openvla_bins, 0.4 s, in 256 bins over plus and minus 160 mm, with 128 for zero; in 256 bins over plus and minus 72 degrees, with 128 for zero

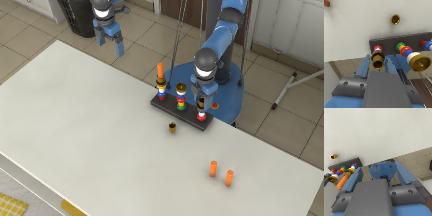R -195 -231 1419, 4 62 78, -74 -50 44, 94. L 153 -24 1403, 3 62 78, -61 -61 51, 45. Camera 1217, -4 -62 -78

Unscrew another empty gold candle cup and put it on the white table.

128 128 128 128 128 128 255 128 128 128 129 128 128 97
